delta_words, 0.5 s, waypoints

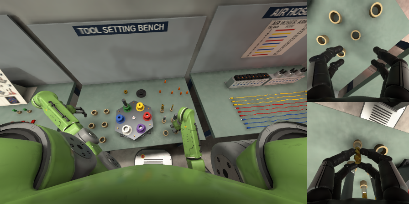R 177 766 214, 0 100 0, -92 0 -38, 9, tips 19 -13 145, 18 12 146, -18 6 143, -18 -6 143. L -534 686 261, 0 100 0, -71 0 -71, 71, tips 18 43 146, 18 -43 147, -18 -43 147, -18 43 147. Base. Head 0 60. Camera 847, 0 87 50, 100 0 0

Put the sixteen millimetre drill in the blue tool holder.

R left 10 up 35 tipaway 0 close 9t500516493i500478489m500486493r500514493 L right 0 tipaway 0 open 1t500499500i500500500m500501500r500500500 B500499499
